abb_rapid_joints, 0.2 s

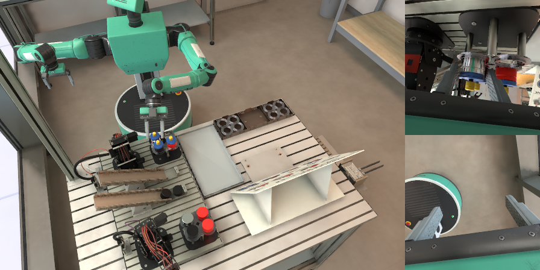R joints 108 98 -74 134 -67 116 -139, 295 -448 828, -1 -1 -100, 0 -100 1, 110. L joints 91 11 -64 69 -136 77 43, 833 9 921, 78 -13 -61, 16 99 0, 49. Torso joints 321. Base. Camera 1653 53 1926, -61 12 -78, 21 98 -1
T_ROB_R: MoveAbsJ [107.8,98.4,-74.2,134.5,-67.1,115.8,-139.1], vmax, fine, tool0;
T_ROB_R: g_MoveTo 110.0;
T_ROB_L: MoveAbsJ [91.1,10.9,-63.7,69.3,-135.7,76.9,43.1], vmax, fine, tool0;
T_ROB_L: g_MoveTo 49.4;
Set_torso [321.0];
Set_base [0.0,0.0,0.0];

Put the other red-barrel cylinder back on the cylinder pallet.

T_ROB_L: MoveAbsJ [93.0,11.7,-62.6,71.6,-133.9,80.0,43.2], vmax, fine, tool0;
Set_base [0.1,0.0,0.0];
